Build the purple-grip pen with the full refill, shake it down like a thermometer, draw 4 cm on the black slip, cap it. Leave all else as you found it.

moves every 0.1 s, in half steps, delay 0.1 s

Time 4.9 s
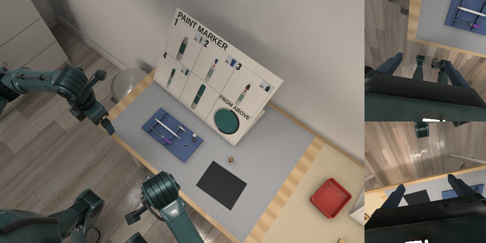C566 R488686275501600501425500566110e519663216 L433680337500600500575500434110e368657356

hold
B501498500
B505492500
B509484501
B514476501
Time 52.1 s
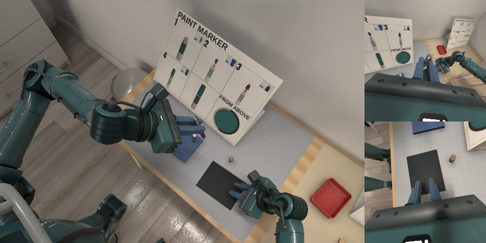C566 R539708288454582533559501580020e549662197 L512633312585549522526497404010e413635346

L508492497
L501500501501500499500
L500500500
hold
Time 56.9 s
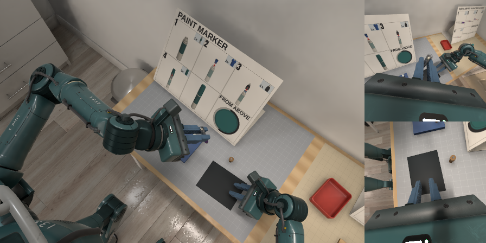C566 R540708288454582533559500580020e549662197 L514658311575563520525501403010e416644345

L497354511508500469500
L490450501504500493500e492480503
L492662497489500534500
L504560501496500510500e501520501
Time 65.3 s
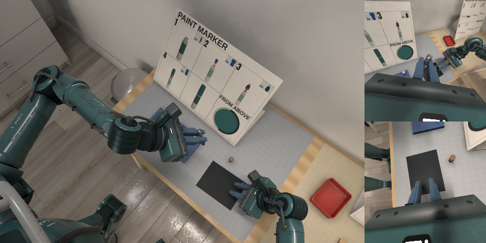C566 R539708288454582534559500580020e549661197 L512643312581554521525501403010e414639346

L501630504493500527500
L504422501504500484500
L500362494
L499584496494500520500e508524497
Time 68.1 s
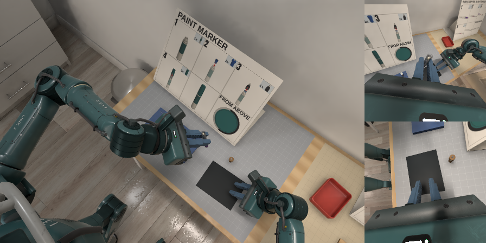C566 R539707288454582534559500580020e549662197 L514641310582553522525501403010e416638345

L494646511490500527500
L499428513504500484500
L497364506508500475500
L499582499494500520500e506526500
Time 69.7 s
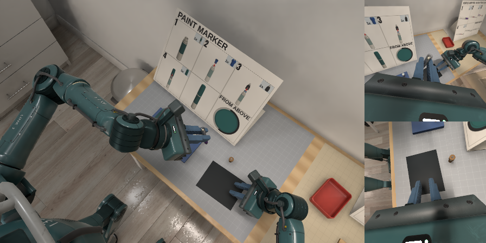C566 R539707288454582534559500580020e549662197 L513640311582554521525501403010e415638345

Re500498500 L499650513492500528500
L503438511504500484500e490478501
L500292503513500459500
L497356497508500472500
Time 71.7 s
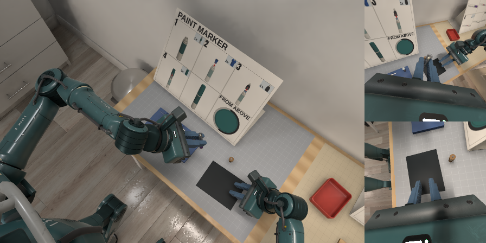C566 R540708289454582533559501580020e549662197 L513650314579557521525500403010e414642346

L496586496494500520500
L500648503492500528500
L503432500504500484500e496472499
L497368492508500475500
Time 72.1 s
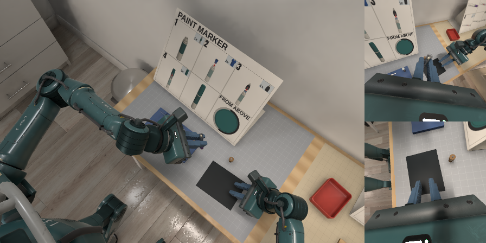C566 R540708289454582533559501580020e549662197 L514651313579558521525500403010e414642346

L490588490496500518500
L499652501490500527500
L504438504504500484500e494476500
L499368501508500475500
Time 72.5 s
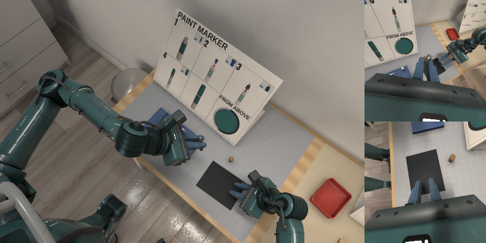C566 R540708289454582533559501580020e549662197 L513652313579558520525500403010e414643346

L492576497496500518500
L497642503492500528500
L507432499504500484500e504474496
L504366493507500476500
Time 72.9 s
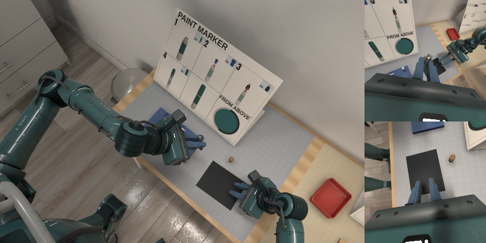C566 R540708289454582533559501580020e549662197 L513652313579557521525500403010e414643346

L497578492494500520500
L500642503492500528500e504548501
L503420506506500483500
L497358500508500475500
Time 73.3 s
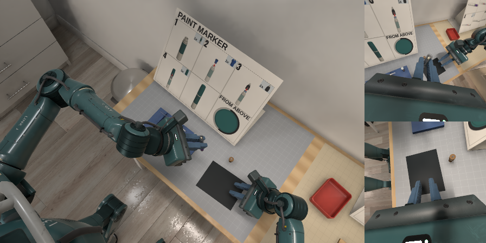C566 R540708289454582533559501580020e549662197 L514651313579557521525501403010e415642346

L490584496494500520500e501528501
L496646501490500527500
L501428499504500484500
L500364494
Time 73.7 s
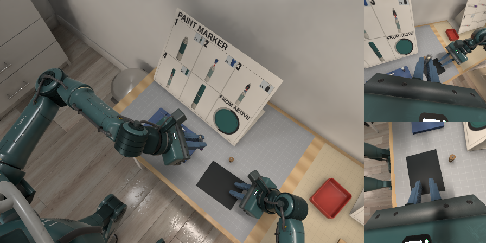C566 R540708289454582533559501580020e549661197 L513651312579558521525500403010e414642346

L499578493496500518500e507522499
L503644503490500527500
L504428501503500486500
L496360496
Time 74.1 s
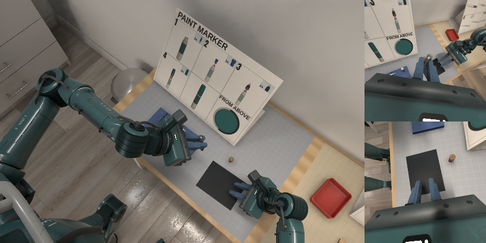C566 R540708289454582533559501580020e549661197 L514650312579557521525500403010e415642346

L489578494494500520500e499522501
L496642504492500528500
L504430507504500484500
L500368500508500475500
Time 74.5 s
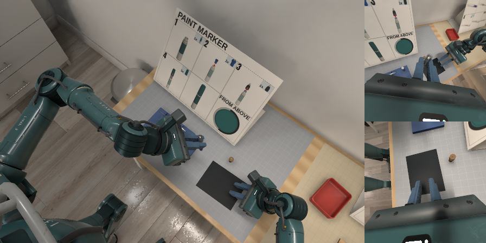C566 R540708289454582533559501580020e549662197 L513650312579558521525500403010e414641346

L496592499496500518500e503532503
L504656504492500528500
L510438501504500484500
L504372496507500476500
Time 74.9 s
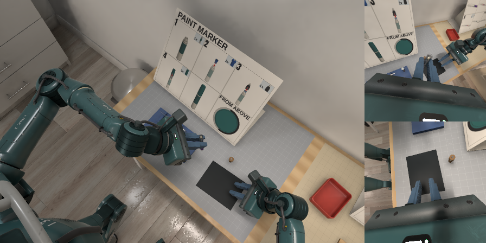C566 R540708289454582533559501580020e549661197 L514652313579558521525500403010e415643346

L496578496496500518500e503524500
L496638501492500528500
L497420500504500484500
L493362490
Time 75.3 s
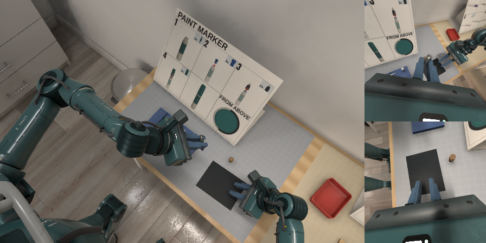C566 R540708289454582533559501580020e549661197 L514651312579558521525500403010e415642346

L492582486494500517500e503526500
L503650494490500527500
L507428501504500484500
L501282499514500460500e494416494
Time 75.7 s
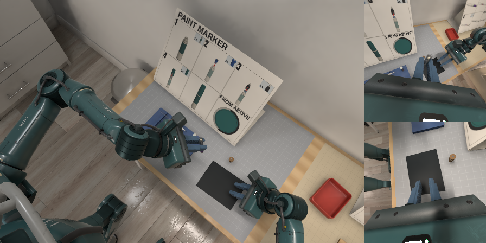C566 R540708289454582533559501580020e549662197 L514651311579557521525500403010e416642346

L497358497510500473500
L503466503
hold
L500504500
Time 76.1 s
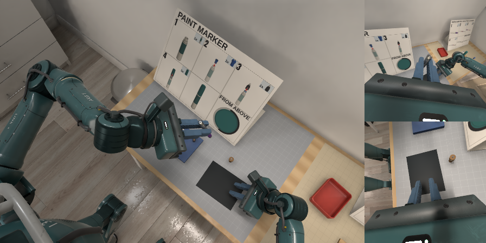C566 R540708288454582533559501580020e549662197 L514633311586546523525501403010e415635345

L499586501494500517500
L497730506486500548500e508582506
L494680506489500537500
L497422500504500484500
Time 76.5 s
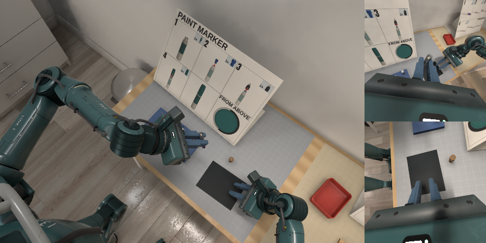C566 R540708289454582533559501580020e549661197 L513662312575564519525500403010e415646346

L497364497508500475500
L497576494496500518500e506522497
L504640501493500527500
L506422506504500482500
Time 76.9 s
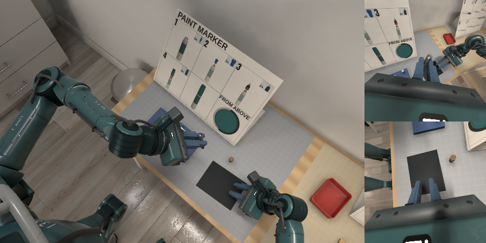C566 R540709288454582533559501580020e549663197 L513663311574564520525501403010e416646346

L497360497507500473500
L489584492494500520500e500526503
L499650499492500528500
L506426503506500483500
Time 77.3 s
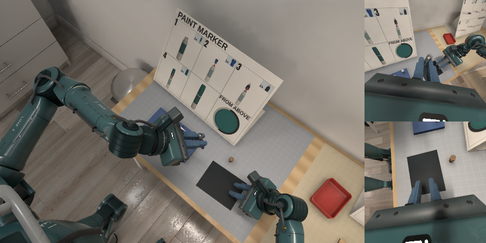C566 R540708289454582533559501580020e549662197 L513662311575564519525500403010e415646346

L499364499508500475500
L487576493494500520500e503520500
L494638500492500528500
L506428503504500484500
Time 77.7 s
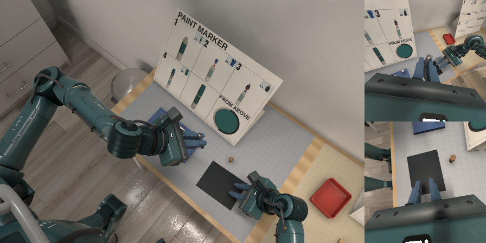C566 R540708289454582533559501580020e549661197 L512661311575564519525501403010e415645346

L507366501508500475500
L501576499494500520500e507522499
L501638504490500527500
L500426503503500483500
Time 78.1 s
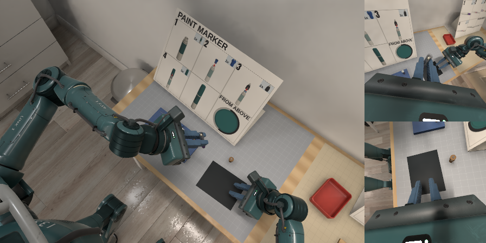C566 R540708289454582533559501580020e549661197 L514661311575564519525500403010e416645346

L496368499508500475500
L493586499496500521500e503524500
L500642506492500528500
L501430504504500484500
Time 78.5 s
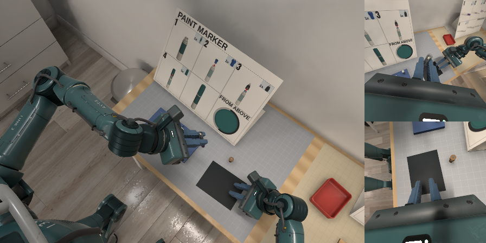C566 R540709289454582533559501580020e549661197 L513661312574564519525500403010e415645346

L496366496508500475500
L490586493496500518500e503526500
L499644499
L504426499504500484500
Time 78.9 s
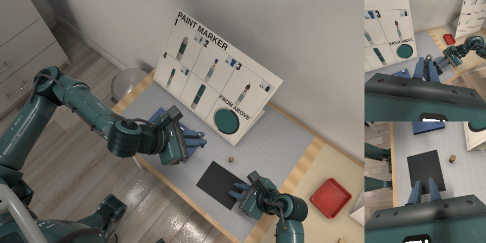C566 R540708289454582533559501580020e549661197 L513661312575564520525501403010e415645346

L503364494507500476500
L500588494494500520500e508528497
L506648503492500525500
L508428503504500482500
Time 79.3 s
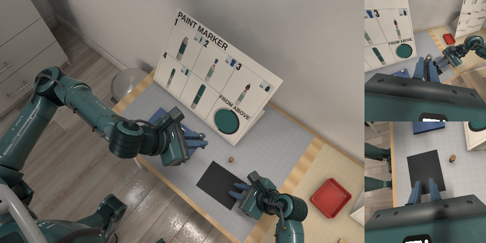C566 R540709288454582533559501580020e549662197 L514662311575564520525500403010e416646345

L499362499507500476500
L487582499496500521500e497522503
L493640507493500527500
L499424507503500483500
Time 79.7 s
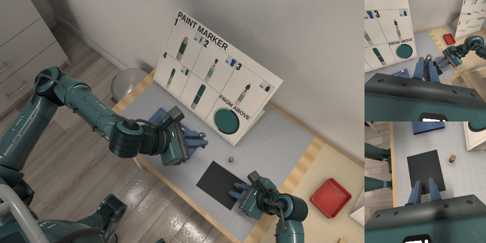C566 R540709289454582533559501580020e549662197 L513661312575563520525501403010e415645346

L496368501507500476500
L490588501494500520500e499526501
L497646508493500527500
L504436507504500484500
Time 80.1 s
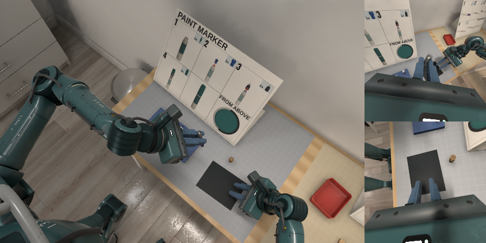C566 R540709289454582533559501580020e549662197 L512661313575563520525500403010e414646346

L506370500507500476500
L503580500494500520500e507524499
L507638504492500528500
L508428497504500484500
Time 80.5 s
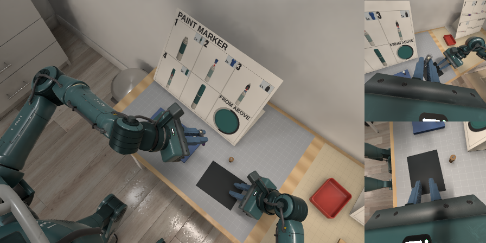C566 R540709289454582533559501580020e549662197 L514662313574564519525500403010e415646346

L500366492508500475500
L490586496496500518500e501528501
L496650504492500528500
L503434500503500483500
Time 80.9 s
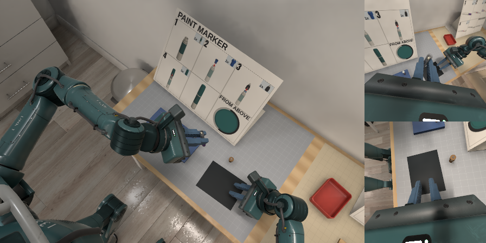C566 R540708289454582533559501580020e549661197 L514662313575564520525501403010e415646346

L499370493507500476500
L489576494494500520500e499520501
L494634506493500527500
L501424510504500484500
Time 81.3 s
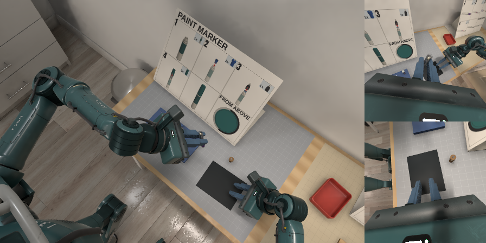C566 R540709288454582533559501580020e549662197 L513662313575564520525500403010e415646346

L500280503513500459500e492420497
L496354499508500472500
L503470503
hold
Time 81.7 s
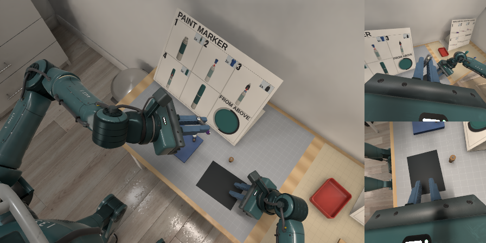C566 R540708288454582533559501580020e549661197 L513633313586547523525501403010e413635346

L500502500
L499586499494500517500
L496734496486500545500e507582504
L496684493
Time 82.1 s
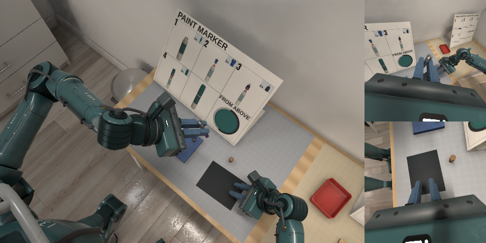C566 R539708288454582533559500580020e549661197 L513654313578560520525501403010e414643346

L501422496504500484500
L499360493508500475500
L492578489496500518500e506524500
L496640496493500527500
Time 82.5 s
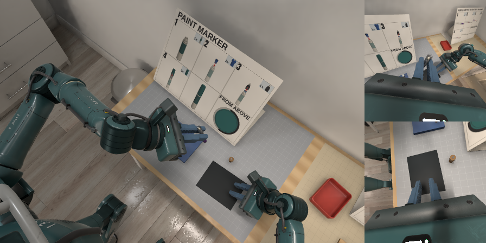C566 R539708288454582534559500580020e549661197 L512653311578560521525501403010e415643346

L503428500504500484500
L501362496
L497574489496500518500e508520497
L503636497492500528500
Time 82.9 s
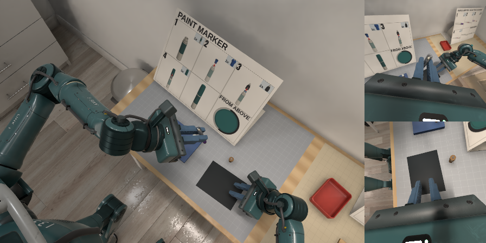C566 R539708288454582534559500580020e549661197 L512653310578560521525501403010e415642346

L508422506504500484500
L503364506507500476500
L496580501494500517500e503526500
L503644506
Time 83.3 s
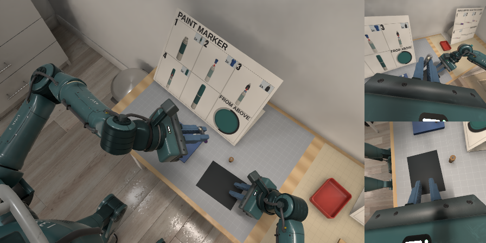C566 R539708288454582534559500580020e549661197 L513653311577560520525501403010e416642345

L507426507506500483500
L499368501508500475500
L484584496494500520500e493526504
L487640499490500527500
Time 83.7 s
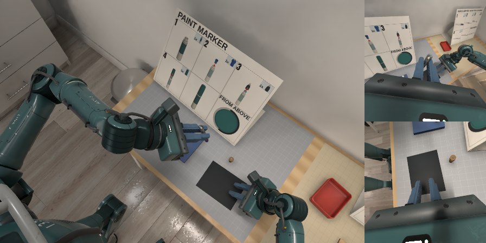C566 R539708288454582534559500580020e549661197 L513652312578559521525501403010e415642346

L496428499504500484500
L497364497508500475500
L493588504494500520500e497528503
L501650516492500528500
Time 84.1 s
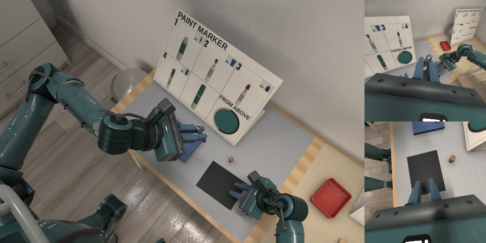C566 R539708288454582534559500580020e549662197 L512653312578560520525501403010e414643346

L504424513504500484500
L496364501
L483590494494500520500e497530503
L492652500492500528500
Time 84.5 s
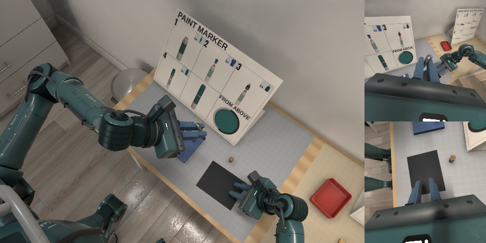C566 R539708288454582534559500580020e549662197 L511653313578559521525501403010e413643347

L504438499504500484500
L506370494508500475500
L497582494494500520500e506524500
L499638504492500528500
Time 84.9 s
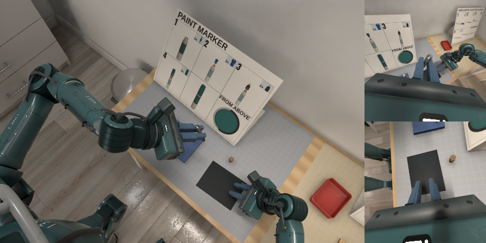C566 R539708288454582534559500580020e549661197 L512653312578560521525501403010e414643346

L503424503504500484500
L500360497508500475500
L493574496496500518500e504520499
L500638506492500528500
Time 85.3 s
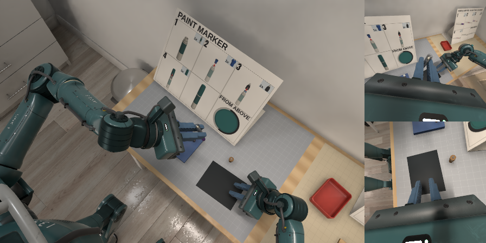C566 R539708288454582534559500580020e549661197 L511652312578559521525501403010e414643346

L506428506504500484500
L500368497508500475500
L493586493494500520500e503526500
L499642501490500527500
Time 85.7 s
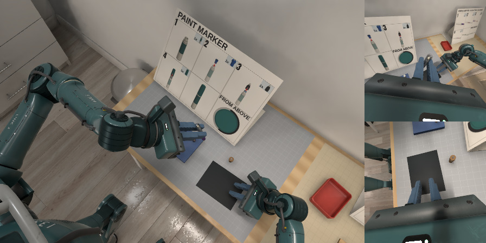C566 R539708288454582534559500580020e549662197 L512652313578560521525501403010e414643346

L503426503503500483500
L497366497508500475500
L493588493494500520500e506526500
L503646500492500528500
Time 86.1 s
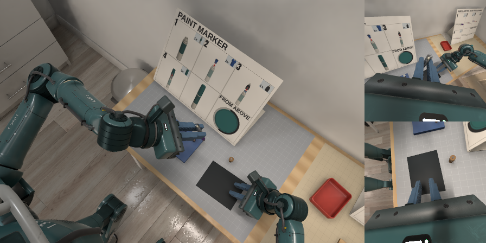C566 R539708288454582534559500580020e549661197 L511653313578560520525501403010e414643346

L507426504504500484500
L501364501508500475500
L492578497496500518500e499522501
L499642501492500528500
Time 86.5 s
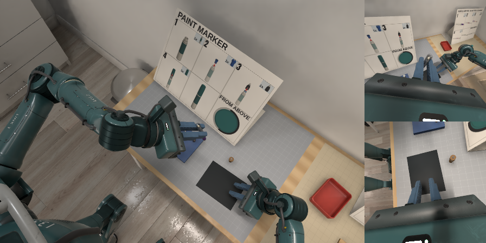C566 R539708288454582534559500580020e549661197 L512653313578560520525501403010e414643346

L507422504504500484500
L506362500507500476500
L496580499496500518500e503522500
L499646507492500525500
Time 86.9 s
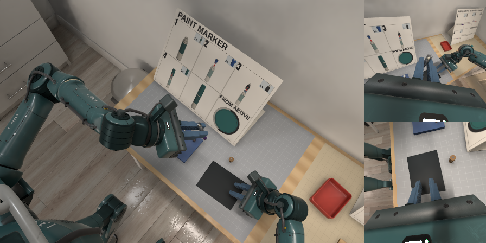C566 R539708288454582534559500580020e549661197 L513652313578560521525501403010e414642346

L503430506504500484500
L503284500513500459500
L499352496510500473500
hold
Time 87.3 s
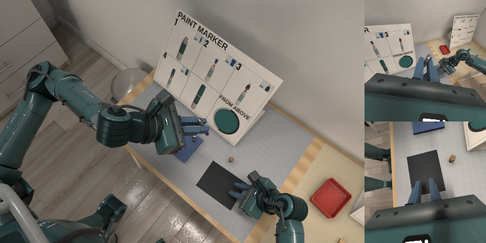C566 R539708288454582534559500580020e549661197 L513632313585547523525502403010e414636346

L503504503
hold
L500584500494500517500e500524503
L497726500484500547500
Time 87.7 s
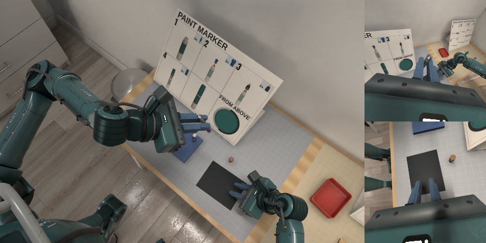C566 R540708288454582533559500580020e549661197 L513637314584550522525501403010e414637346

L496678499487500535500
L503430497504500484500e500472497
L501368493508500475500
L494580486496500518500
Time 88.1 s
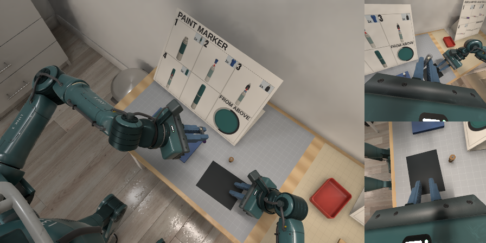C566 R539708288454582534559500580020e549661197 L513642313581554521525501403010e414639346

L496636493492500525500e504548501
L497424497504500484500
L494360494508500475500
L493576493496500518500e507522499
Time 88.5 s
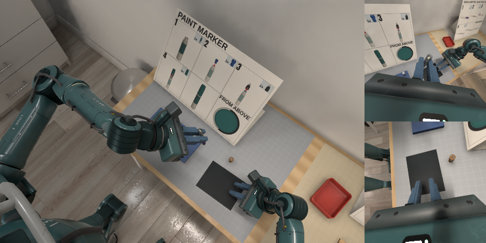C566 R539707288454582534559500580020e549662197 L512641312582554521525501403010e414639346

L504640501490500527500
L507428504504500484500
L501370499508500475500
L496590490494500520500e508528497
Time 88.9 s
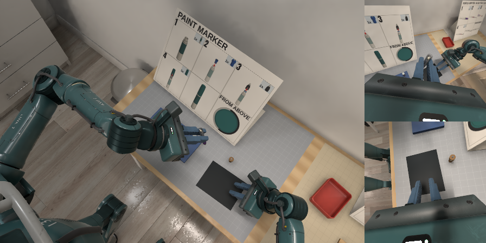C566 R539708288454582534559500580020e549661197 L512641312582553522525501403010e415639346

L500648497490500527500
L500434503504500484500
L494370503508500475500
L494590503494500520500e497528503
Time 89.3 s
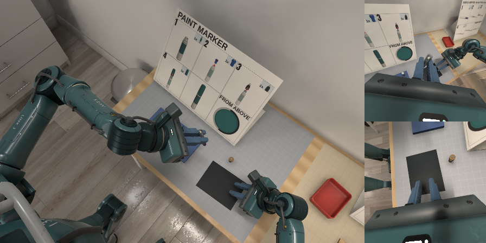C566 R539707288454582534559500580020e549662197 L512642311582553521525501403010e414640346

L503646508492500528500
L503422503506500483500
L496360493508500475500
L492582494494500520500e503524500
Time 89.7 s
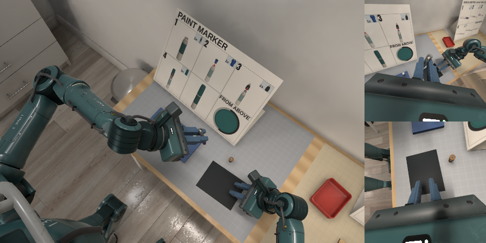C566 R539708288454582534559500580020e549662197 L512642312582553521525501403010e414639346

L499644504492500528500
L503432506504500484500
L500364500508500475500
L499580499494500520500e506524500
